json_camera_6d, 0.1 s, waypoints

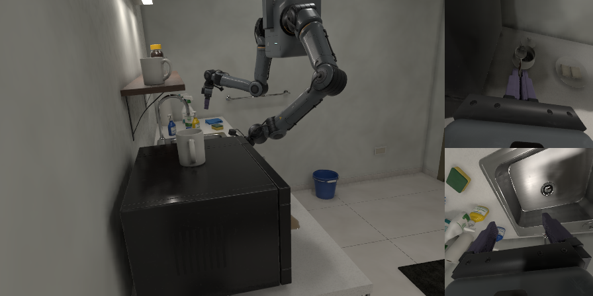R -111 -299 2127, -16 88 46, 4 47 -88, 94. L -7 78 1303, -75 66 6, -17 -28 95, 7. Base. Camera 1509, -8 -95 -30
{"right": {"position": [-0.111, -0.299, 2.127], "rotation": [0.987, 0.122, 0.108, 0.039, 0.467, -0.884], "gripper": 0.094}, "left": {"position": [-0.007, 0.078, 1.303], "rotation": [-0.637, -0.701, -0.321, -0.166, -0.281, 0.945], "gripper": 0.007}, "base": [0.000, 0.000, 0.000]}

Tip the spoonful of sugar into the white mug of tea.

{"right": {"position": [-0.111, -0.298, 2.127], "rotation": [0.987, 0.121, 0.106, 0.038, 0.462, -0.886], "gripper": 0.094}, "left": {"position": [0.031, 0.075, 1.292], "rotation": [-0.672, -0.666, -0.324, -0.167, -0.290, 0.942], "gripper": 0.000}, "base": [0.000, 0.000, 0.000]}
